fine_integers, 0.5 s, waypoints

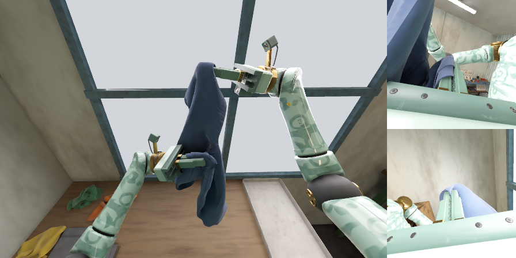R 468 -47 1611, -16 97 17, 99 16 0, 3. L 391 -21 1394, -27 -90 33, -95 30 2, 3. Base. Head 0 32. Camera 103 0 1676, 85 0 -53, 0 -100 0
46790,-4663,161087,-9718,-11421,-11601,273,39106,-2060,139428,7885,-10435,10860,333,0,0,0,4,5583

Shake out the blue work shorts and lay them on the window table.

46607,-7560,156836,-10695,-12254,-11205,23,39815,874,140690,10612,-12825,9801,3,-20,14,3,4,5588
